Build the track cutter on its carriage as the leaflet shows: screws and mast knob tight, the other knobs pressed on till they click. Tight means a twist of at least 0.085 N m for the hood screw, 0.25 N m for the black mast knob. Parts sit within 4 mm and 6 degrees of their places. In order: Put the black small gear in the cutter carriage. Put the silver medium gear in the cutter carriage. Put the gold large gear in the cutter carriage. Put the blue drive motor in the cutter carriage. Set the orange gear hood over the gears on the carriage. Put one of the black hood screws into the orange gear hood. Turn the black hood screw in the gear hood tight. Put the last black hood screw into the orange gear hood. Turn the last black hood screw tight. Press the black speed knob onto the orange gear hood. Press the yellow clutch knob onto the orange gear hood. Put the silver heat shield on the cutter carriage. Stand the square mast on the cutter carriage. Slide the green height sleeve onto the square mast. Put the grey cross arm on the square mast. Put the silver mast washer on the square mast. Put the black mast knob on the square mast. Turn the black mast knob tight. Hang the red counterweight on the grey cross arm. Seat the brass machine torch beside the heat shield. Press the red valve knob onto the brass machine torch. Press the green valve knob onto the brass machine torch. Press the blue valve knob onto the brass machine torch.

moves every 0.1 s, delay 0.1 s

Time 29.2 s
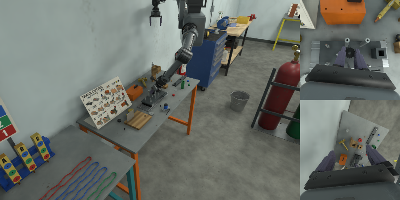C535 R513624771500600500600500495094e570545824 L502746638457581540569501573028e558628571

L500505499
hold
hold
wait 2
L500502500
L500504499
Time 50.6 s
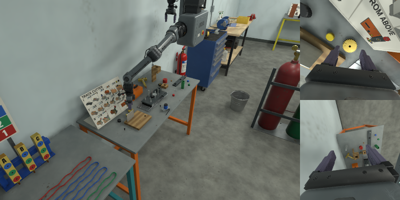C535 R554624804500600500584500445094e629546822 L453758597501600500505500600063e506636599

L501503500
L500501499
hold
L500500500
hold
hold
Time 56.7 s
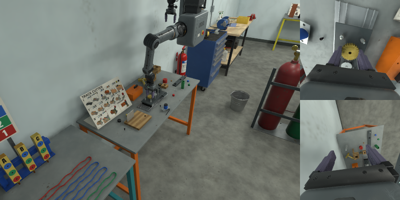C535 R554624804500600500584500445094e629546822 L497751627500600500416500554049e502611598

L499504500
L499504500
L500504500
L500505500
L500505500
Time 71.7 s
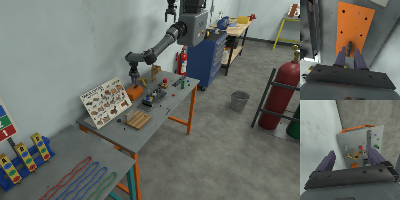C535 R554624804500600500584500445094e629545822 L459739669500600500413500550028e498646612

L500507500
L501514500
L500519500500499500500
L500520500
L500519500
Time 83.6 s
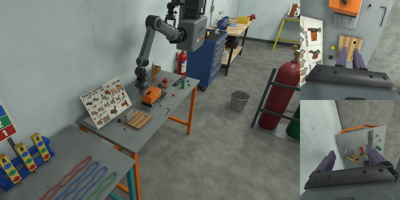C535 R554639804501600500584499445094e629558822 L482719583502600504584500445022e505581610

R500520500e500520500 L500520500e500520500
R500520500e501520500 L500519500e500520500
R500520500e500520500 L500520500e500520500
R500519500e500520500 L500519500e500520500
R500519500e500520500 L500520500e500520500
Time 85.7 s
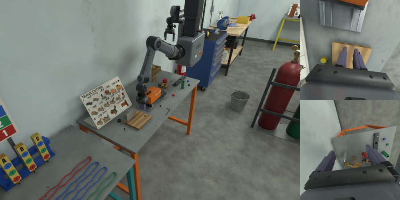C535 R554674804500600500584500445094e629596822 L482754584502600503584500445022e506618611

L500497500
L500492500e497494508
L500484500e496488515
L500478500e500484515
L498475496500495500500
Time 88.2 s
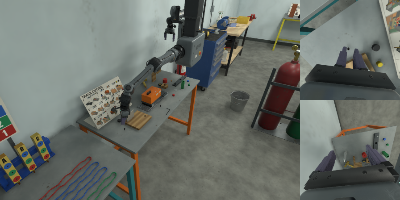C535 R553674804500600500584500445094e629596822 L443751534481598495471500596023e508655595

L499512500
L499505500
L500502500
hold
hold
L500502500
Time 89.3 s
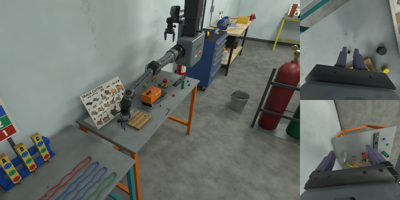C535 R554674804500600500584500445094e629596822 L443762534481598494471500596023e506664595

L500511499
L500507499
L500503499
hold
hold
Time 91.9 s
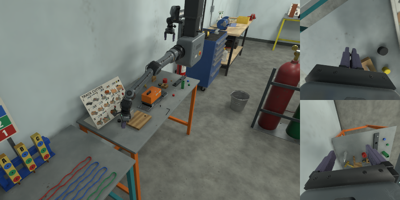C535 R554674804500600500584500445094e629596822 L443761534481598494471500596009e506662595

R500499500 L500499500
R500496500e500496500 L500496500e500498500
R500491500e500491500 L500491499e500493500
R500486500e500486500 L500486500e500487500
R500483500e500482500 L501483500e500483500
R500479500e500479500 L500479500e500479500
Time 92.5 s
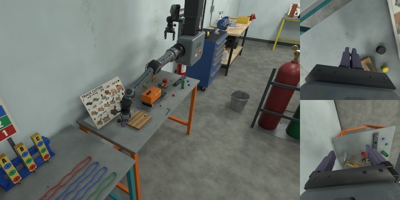C535 R554670804500600500584499445094e629592822 L443757534481598494471500596009e506659595

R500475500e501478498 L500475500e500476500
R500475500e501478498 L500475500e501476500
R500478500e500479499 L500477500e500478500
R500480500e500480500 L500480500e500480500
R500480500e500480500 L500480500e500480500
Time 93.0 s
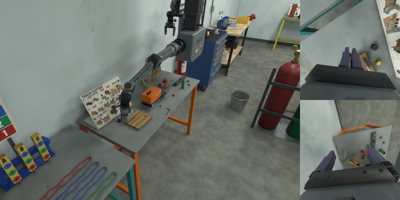C535 R554657804500600500584500445094e630580821 L443744534481598494471500596010e507646595

R500481500e500480500 L500481500e500481500
R500480500e500480500 L499480500e500480500
R500480500e500480500 L500481500e500481500
R500479500e500480500 L500480500e500480500
R500481500e500480500 L500480501e500480500
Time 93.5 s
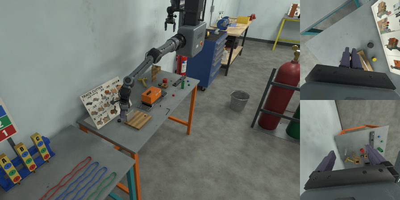C535 R554646804500600500584500445094e630569821 L443733534481598494471500596009e507636595

R500482500e500480501 L500481500e500481500
R500480500e500480501 L500480500e499480500
R500479500e500479500 L500479500e500479500
R500479500e500479500 L500478500e500479500
R500479500e500479500 L500479500e500479500
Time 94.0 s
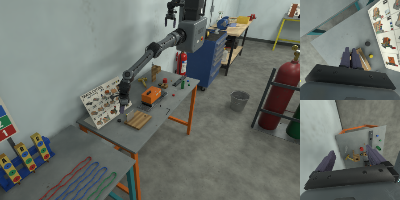C535 R554634804500600500584500445094e630556821 L443721534481598494471500596009e507622595

R500480500e500480500 L500480500e500480500
R500480500e500480500 L500481500e500480500
R500480500e500480500 L500480500e500480500
R500480500e500480500 L500480500e500480500
R500480500e500480500 L500480500e500480500
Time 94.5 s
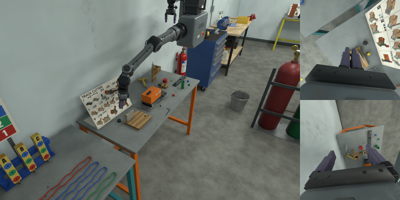C535 R554623804500600500584500445094e630545821 L443709534480598494471500596009e507611595

R500480500e500480500 L500480500e500480500
R500481500e500480500 L500481500e500481500
R500484500e499481502 L500484500e499483501
R500488500e498484503 L500488500e499487501
R500493500e499490502 L500493500e499492501
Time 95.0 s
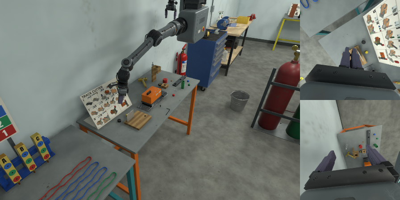C535 R554613804501600500584499445094e629536821 L443700534481598494471500596009e507602595

R500497500
hold
hold
hold
hold
L502501505500497500500
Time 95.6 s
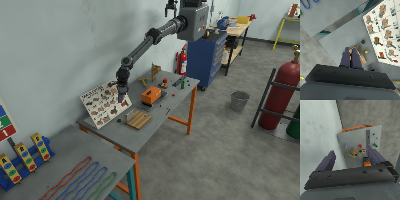C535 R554612804500600500584500445094e629533822 L443699534481598494471500596009e506600595

L505502510500492500500
L510505519500485500500
L516508529500478500500
L520510539500472500500
L523512544501468499500
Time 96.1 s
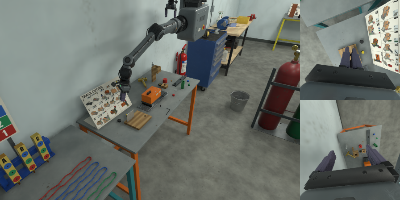C535 R553612804500600500584500445094e629533822 L447701542482598489451500587009e511591593

L524513546501467499500
L525512547500467500500
L525512547500466500500
L524513548501466499500
L523514548501466499500
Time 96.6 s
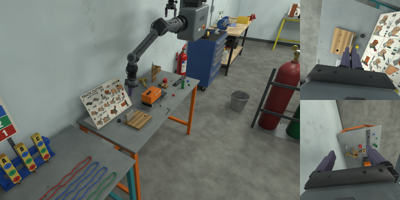C535 R554612804501600500584499445094e629533822 L461707567491598481409500541009e517584590

L523513548500466500500e498511499
L523513548500466500500
L523512547500466500500
L524513547501466499500
L524513547501466499500
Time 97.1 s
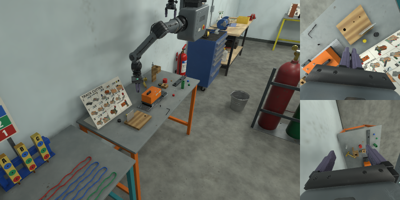C535 R554612804501600500584499445094e629533822 L474714593504598480402500478009e515589591

L524513548500466500500
L523512549500466500500
L523512549500466499500
L523513548500466499500
L521513545500468500500
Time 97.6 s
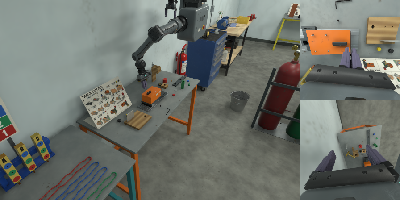C535 R554612804501600500584500445094e629533822 L487721619516598487435500424009e509597594

L518513539501472500500
L513514529501480500500
L509515519500487500500
L505515509500493500500
L502514502
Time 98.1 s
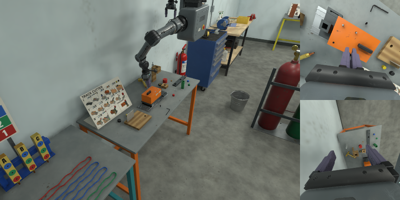C535 R554611804501600500584500445094e629533822 L496730638520598495476500403009e502606598

L500510500
L499506500
hold
hold
hold
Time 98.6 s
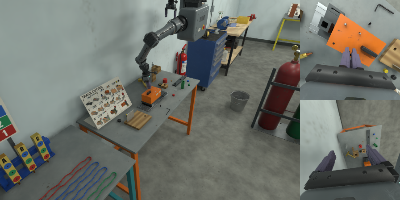C535 R554612804500600500584500445094e629533822 L496734638520598496477501403009e501608599

L500501500
L500502500
L501504500500499500500
L501505500
L500505500
L499505500
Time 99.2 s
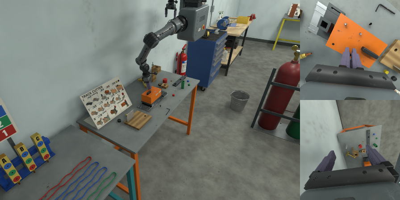C535 R554612804500600500584500445094e629533822 L497736639520598496478501403009e501609599

L500505500
L500505500
L500505500
L500504500
L500503500
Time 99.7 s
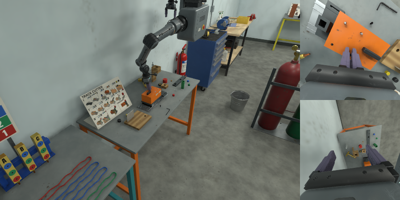C535 R553611804500600500584500445094e629533822 L497739638520598496478501403009e500611600

hold
L500500500
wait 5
L500500500500500500514
L500500500500500500510
hold
hold
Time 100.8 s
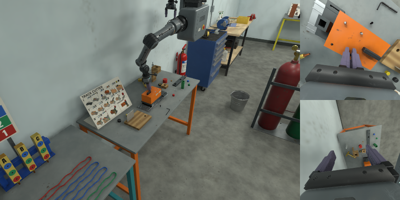C535 R554611804500600500584500445094e629533822 L497739638520598496478501403009e500611600

hold
hold
hold
L500500500500500502500
L499499500501500505500
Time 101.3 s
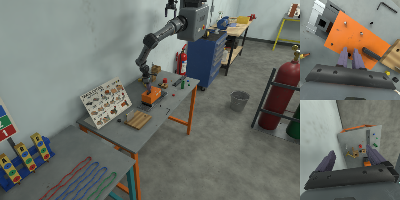C535 R554611804500600500584500445094e629533822 L496739639520598496478501403019e500611600

L497499500501500508500
L495499501502500512500
L495500502503500512500
L497501500502500509500
L497501501501500506500
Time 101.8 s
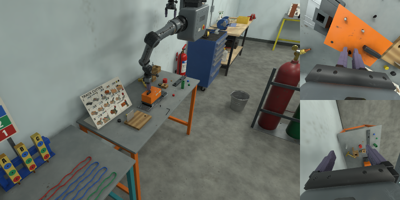C535 R554612804500600500584499445094e629533822 L495738639504600499478500403019e503607598

hold
hold
L501500500500500500481
hold
hold
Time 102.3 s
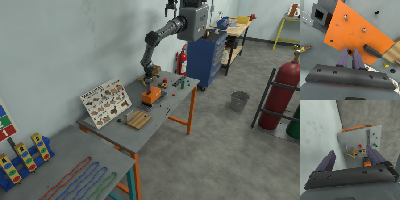C535 R554611804500600500584500445094e629533822 L494739639499600500478500403019e504607597

hold
hold
hold
hold
hold
L500500500500511500507
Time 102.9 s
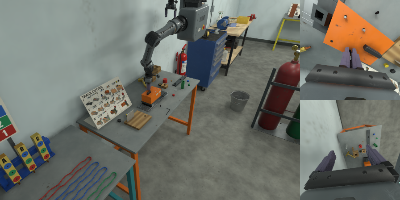C535 R554611804500600500584500445094e629533822 L494739639499600500478500403009e504607597

L500500500500524500500
L500500500500537500500
L500500500500547499500
L500500500500551499500
L500500500500552500500
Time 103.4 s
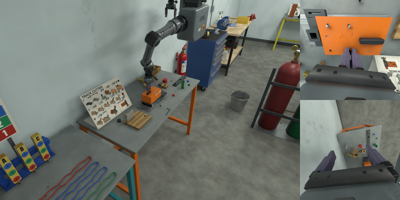C535 R554611804500600500584500445094e629533822 L494739639500600500425500434009e504606597

L500500500500553500500
L500500501499553500500
L500500501499552500500
L500500501500552500500
L500500501500553500500
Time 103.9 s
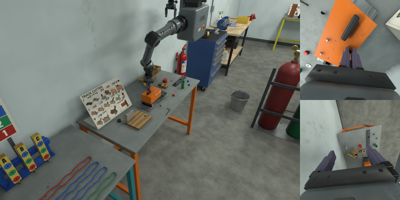C535 R553612804500600500584500445094e629533822 L494739639500600500404500528009e504607597

L500500501500553500500
L501500501500552500500
L501500501500552500500
L501500500500553499500
L501500500500553499500
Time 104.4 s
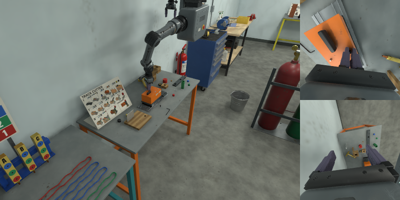C535 R553612804500600500584500445094e629533822 L494739640499600499471500596009e504607597

L501500500499552500500
L501500500499552500500
L501500500500552499500
L501500500500552499500
L501500500500553500500
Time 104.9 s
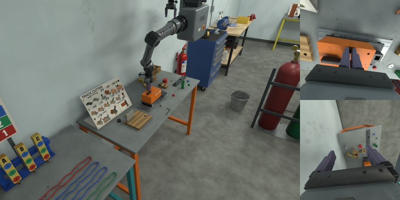C535 R553611804500600500584500445094e629533822 L494739640499600499572501569009e504607597

L501500500500553500500
L501500500499552500500
L500500499499550500500
L500499500500541499500
L500499500500530499515
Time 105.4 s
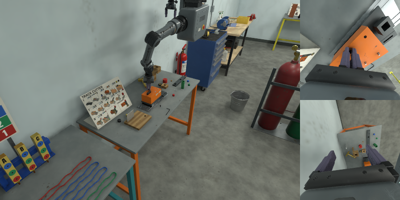C535 R554611804500600500584500445094e629533822 L495739640499600499599501490010e504607597

L500499500500517500508
hold
hold
hold
hold
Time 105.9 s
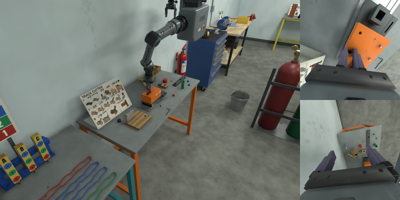C535 R554611804500600500584500445094e629533822 L495739639499600500595501469018e504606597

L500501500500498500500
L500501499500488500500
L500500499500477500500
L500499500500463500500
L500500501500452500500
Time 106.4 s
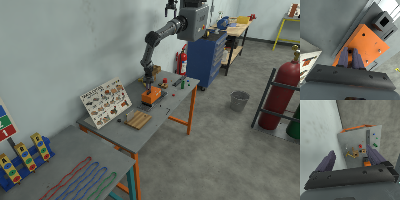C535 R554612804500600500584500445094e629533822 L495739639499600500600501494018e504606597

L500501500500448500500
L500500500500448500500
L500500500500448500500
L500500500500447501500
L500500500500447501500
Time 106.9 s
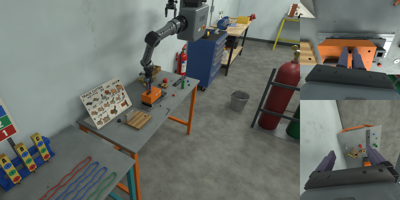C535 R554611804500600500584500445094e629533822 L494739640500600499560501580018e504607597

L500500500501447500500
L500500500501447500500
L500500500500447500500
L500500500500447500500
L500501500500448500500
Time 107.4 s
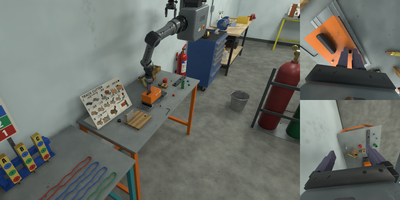C535 R554611804500600500584500445094e629533822 L494739640500600500464500593018e504607597

L500501500500447500500
L500500500500447500500
L500500500500447501500
L500500500500448501500
L500500500501448500500
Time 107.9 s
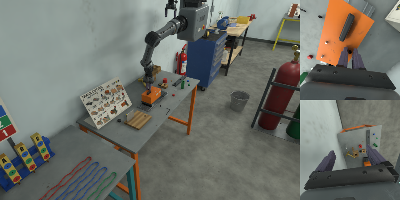C535 R554611804500600500584500445094e629533822 L494739640499600500402499520018e504607597

L500500500501447500500
L500500499500447500500
L500500500500447500500
L499500500501447500500
L499500500501448500500
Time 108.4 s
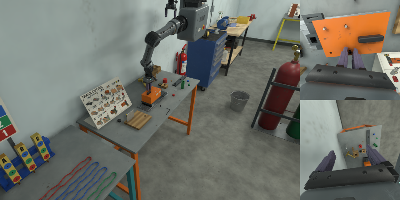C535 R554611804500600500584500445094e629533822 L494739639499600500431499428018e504607597

L500500500500447500500
L501501500500449500500
L501501500500458500500
L500500500500470500491
L499499500500484500500
